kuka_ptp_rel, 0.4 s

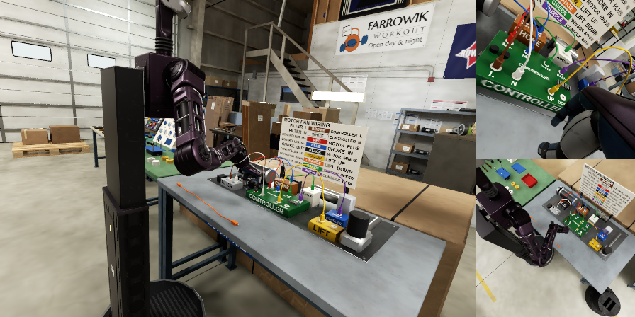R joints -24 38 -9 129 -1 -74 56, 322 -271 115, -1 -3 -100, 91 -40 0, 15, tips 13 20 105, 13 59 105, 6 37 62, -9 34 56, -18 33 50. Torso joints 882. Base. Camera -320 -919 463, 63 74 -24, 77 -63 8

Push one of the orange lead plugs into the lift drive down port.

PTP_REL {A1 -3.38, A2 -1.53, A3 -6.14, A4 2.20, A5 -14.04, A6 -5.11, A7 -8.55}
GRIP(14.9)
